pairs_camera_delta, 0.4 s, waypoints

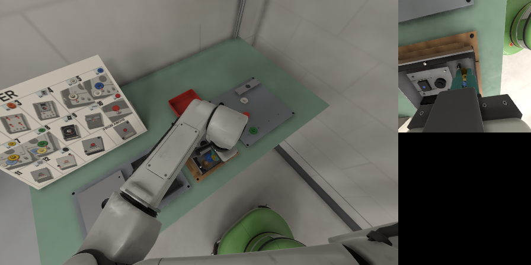R 67 82 532, 0 44 90, 56 75 -36, 13. Base. Head -34 64. Camera 541, 0 -44 -90

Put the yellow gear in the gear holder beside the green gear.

position x=+0 y=-2 z=-4 rotation rx=+0.0 ry=-0.1 rz=+0.0 grip=-4 | base forward=+0 left=+0 turn_left=+0.0
